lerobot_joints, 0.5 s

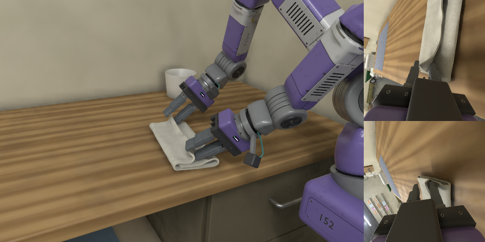R joints 41 23 -49 118 94 57 -58, 240 -594 42, 72 -20 -67, -66 11 -74, 29. L joints -68 66 6 100 -123 36 68, 278 -390 42, 56 -58 -59, -66 12 -74, 28. Torso joints 206. Camera 614 151 387, -44 -81 -40, -88 47 3
{"right_j1.pos": 40.8, "right_j2.pos": 22.8, "right_j3.pos": -49.3, "right_j4.pos": 118.2, "right_j5.pos": 94.5, "right_j6.pos": 56.7, "right_j7.pos": -57.7, "right_grip.pos": 30, "left_j1.pos": -67.7, "left_j2.pos": 65.6, "left_j3.pos": 6.3, "left_j4.pos": 100.2, "left_j5.pos": -123.3, "left_j6.pos": 35.7, "left_j7.pos": 68.3, "left_grip.pos": 30, "t1.pos": 205.6}

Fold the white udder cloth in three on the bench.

{"right_j1.pos": 40.6, "right_j2.pos": 22.2, "right_j3.pos": -49.6, "right_j4.pos": 118.1, "right_j5.pos": 93.5, "right_j6.pos": 56.3, "right_j7.pos": -57.0, "right_grip.pos": 30, "left_j1.pos": -67.9, "left_j2.pos": 65.0, "left_j3.pos": 6.4, "left_j4.pos": 100.5, "left_j5.pos": -122.4, "left_j6.pos": 35.3, "left_j7.pos": 67.7, "left_grip.pos": 30, "t1.pos": 205.6}
